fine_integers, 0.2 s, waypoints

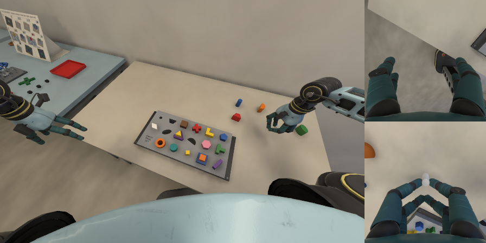R 349 -456 86, 0 0 -100, -99 -11 0, 9, tips 19 -12 131, 19 14 131, -19 4 129, -19 -8 129. L 377 398 165, 0 0 -100, 0 -100 0, 112, tips 19 66 131, 19 -66 131, -19 -66 131, -19 66 131. Base. Camera 121 -9 560, 55 -7 -83, -13 -99 0
34869,-45643,8597,23353,-21010,109,914,1884,-1167,13097,1857,1367,13149,-1857,374,12877,-1857,-779,12861,37699,39803,16490,-31398,-6,28,11170,1855,6611,13104,1857,-6609,13103,-1857,-6609,13104,-1857,6613,13102,0,0,0

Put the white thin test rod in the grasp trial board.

37152,-38045,8947,24299,-20014,17,0,1884,-41,12623,1857,-438,12411,-1857,-647,12355,-1857,211,12404,37764,39811,16459,-31399,-5,46,11170,1855,6611,13104,1857,-6609,13103,-1857,-6609,13104,-1857,6615,13101,-3,6,2
